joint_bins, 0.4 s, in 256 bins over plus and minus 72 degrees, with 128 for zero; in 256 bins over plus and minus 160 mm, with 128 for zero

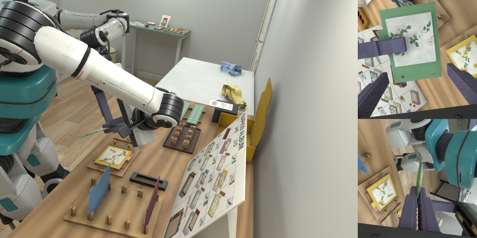R joints -54 134 24 79 -11 96 -42, 367 -276 204, -54 61 -58, -38 43 82, 4. L joints 96 -6 -90 98 65 -70 -29, 400 -221 195, 38 -43 -82, -53 62 -58, 116. Torso joints 353. Base. Camera 426 -960 620, 18 86 -47, 98 -12 14

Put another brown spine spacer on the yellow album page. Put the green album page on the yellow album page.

128 128 128 129 128 128 128 68 128 128 128 128 128 128 128 170 128 128 128 128
